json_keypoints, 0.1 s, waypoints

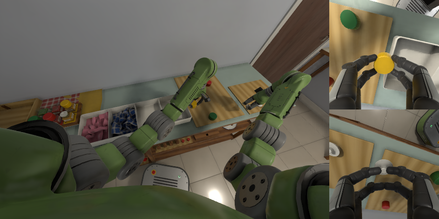R 588 -458 78, 16 15 -97, -69 73 0, 8, tips 18 -12 130, 18 12 130, -18 6 127, -18 -6 128. L 525 -105 112, 1 -1 -100, -57 82 -1, 30, tips 19 23 146, 18 -23 146, -18 -23 146, -18 23 146. Base. Head 9 57. Camera 103 7 664, 53 8 -84, 15 -99 0
{"right": {"points": [569.1, -477.1, 194.5, 598.1, -468.7, 77.5, 578.7, -448.2, 77.6], "thumb": [18.4, -12.3, 129.7], "index": [18.4, 11.9, 130.3], "middle": [-18.4, 6.2, 127.4], "ring": [-18.4, -6.2, 127.5]}, "left": {"points": [523.8, -104.7, 232.2, 510.7, -84.7, 111.9, 539.3, -126.2, 112.4], "thumb": [19.0, 23.2, 145.8], "index": [18.4, -23.2, 146.0], "middle": [-18.4, -23.3, 145.7], "ring": [-18.4, 22.7, 145.9]}, "base": [0.0, 0.0, 0.000], "head": [0.151, 1.001]}

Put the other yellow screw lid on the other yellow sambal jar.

{"right": {"points": [568.2, -476.2, 194.6, 595.5, -465.1, 77.8, 581.7, -450.5, 77.7], "thumb": [18.4, -5.3, 125.2], "index": [18.4, -0.4, 123.6], "middle": [-18.4, -0.1, 123.9], "ring": [-18.4, 0.2, 124.0]}, "left": {"points": [549.3, 9.9, 240.9, 534.3, 19.7, 121.0, 563.2, 0.0, 120.8], "thumb": [17.9, 11.5, 141.7], "index": [18.4, -5.2, 140.0], "middle": [-18.4, -6.4, 139.7], "ring": [-18.4, 5.8, 139.9]}, "base": [0.1, -0.1, 0.000], "head": [0.154, 1.000]}
